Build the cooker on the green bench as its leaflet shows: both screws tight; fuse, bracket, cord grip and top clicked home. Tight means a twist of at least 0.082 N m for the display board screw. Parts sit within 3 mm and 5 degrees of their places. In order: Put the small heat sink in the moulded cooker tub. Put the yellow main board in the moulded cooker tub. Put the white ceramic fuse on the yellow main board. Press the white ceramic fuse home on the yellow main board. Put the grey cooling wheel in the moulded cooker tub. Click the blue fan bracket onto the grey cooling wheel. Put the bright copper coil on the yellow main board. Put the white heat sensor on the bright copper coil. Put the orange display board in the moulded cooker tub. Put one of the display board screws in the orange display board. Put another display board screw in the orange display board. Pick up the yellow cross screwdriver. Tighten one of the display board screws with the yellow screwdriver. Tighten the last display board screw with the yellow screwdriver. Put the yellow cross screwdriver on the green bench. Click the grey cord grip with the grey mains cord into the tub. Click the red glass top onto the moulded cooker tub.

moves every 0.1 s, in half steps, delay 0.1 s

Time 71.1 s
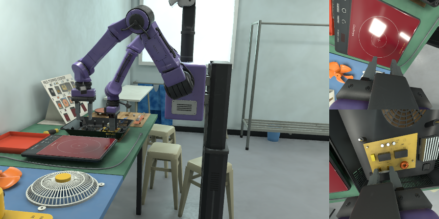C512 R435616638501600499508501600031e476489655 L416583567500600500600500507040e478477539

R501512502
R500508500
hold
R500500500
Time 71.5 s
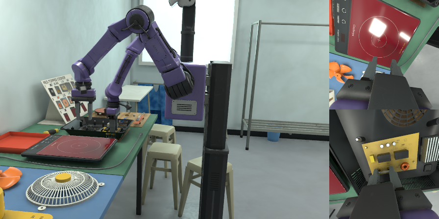C512 R435618639501600499508501600031e475490654 L416583567500600500600500507040e478477539

hold
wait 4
R500500500500500500514
R500500500500500500509
hold
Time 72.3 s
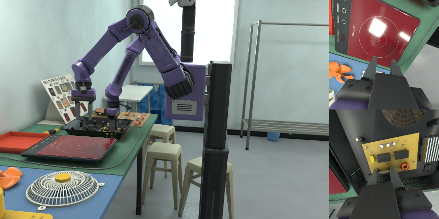C512 R435618639501600499508501600045e475490654 L416583567500600500600500507040e478477539

hold
hold
hold
R500492500
R501486502
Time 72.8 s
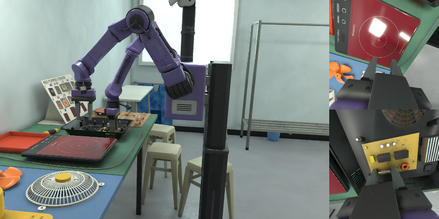C512 R435618639501600499508501600040e475490654 L416583567500600500600500507040e478477539

R501484502
R501488502
R500492500
hold
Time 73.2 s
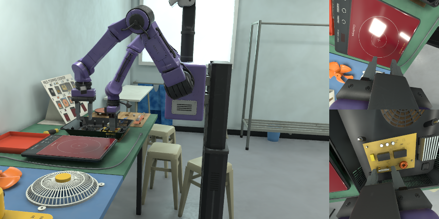C512 R435615639501600499508501600040e476489655 L416583567500600500600500507040e478477539

hold
hold
R500500500500500500467
hold
hold
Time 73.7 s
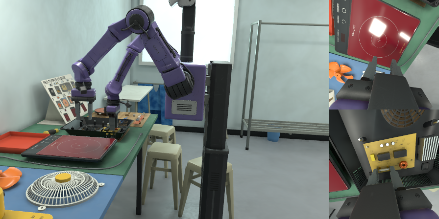C512 R435615639501600499508501600019e477488655 L416583567500600500600500507040e478477539

hold
R501502502
R501506502
R500512500
R500514500
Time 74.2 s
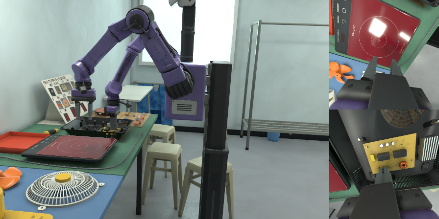C512 R435615639501600499508501600003e476489655 L416583567500600500600500507040e478477539

R500514500
R501514502
R501514502
hold
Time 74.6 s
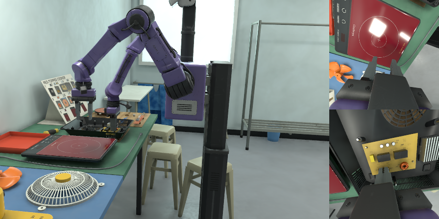C512 R435617639501600499508501600003e475490655 L416583567500600500600500507040e478477539

R500500500
hold
hold
hold
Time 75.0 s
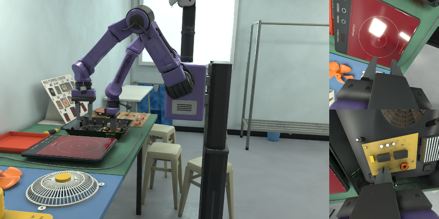C512 R435617639501600499508501600003e475490655 L416583567500600500600500507040e478477539

hold
hold
R500478500
R501456502
R497444511
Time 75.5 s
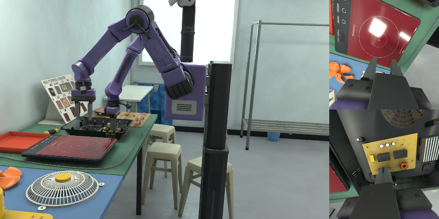C512 R435615639501600499508501600003e476489655 L416583567500600500600500507040e478477539

R493450528
R486466558
R476482587500500500505
R471494609
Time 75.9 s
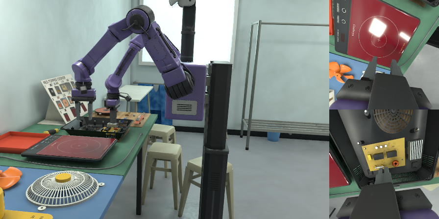C512 R433607645501600499508501600003e480484659 L416583567500600500600500507040e478477539

R467500622500500500506
R466502624
R468502623500500500507
R470502622
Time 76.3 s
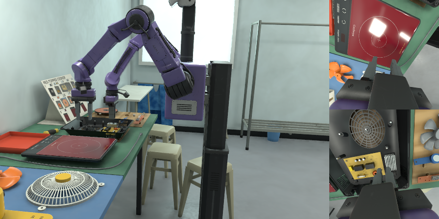C512 R427607667501600499508501600020e478484673 L416583567500600500600500507040e478477539

R470500622502500499507
R470500622
R467500622503502501507
R467500617501502502500
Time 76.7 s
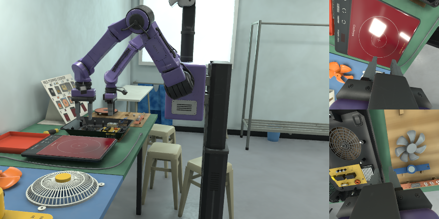C512 R422607689502600499508501600034e477488686 L416583567500600500600500507040e478477539

R470500611501500502508
R473506594
R481516575502500499506
R488530545
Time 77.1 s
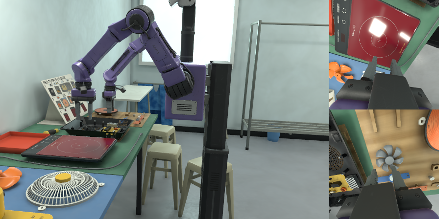C512 R417607707501600499508501600042e476493697 L416583567500600500600500507040e478477539

R495540522501500502504
R499538506
R500528500
R500514500
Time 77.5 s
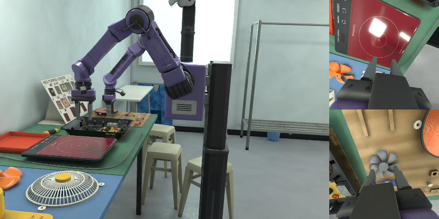C512 R416614713501600499508501600052e474498701 L416583567500600500600500507040e478477539

R502506499
hold
hold
R500500500
hold
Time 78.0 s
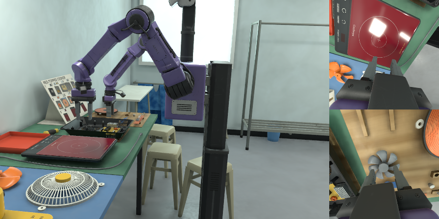C512 R416615713501600499508501600052e473499701 L416583567500600500600500507040e478477539

hold
R499516498500502500490
R499532498
R499536498
R499528498499500498500
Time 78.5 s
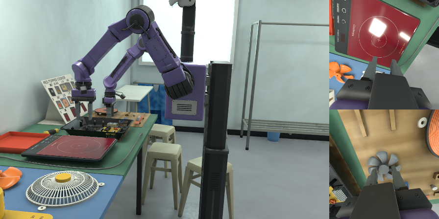C512 R416619712501600499509501600042e472501701 L416583567500600500600500507040e478477539

R501516497
hold
hold
R500500500501500502460
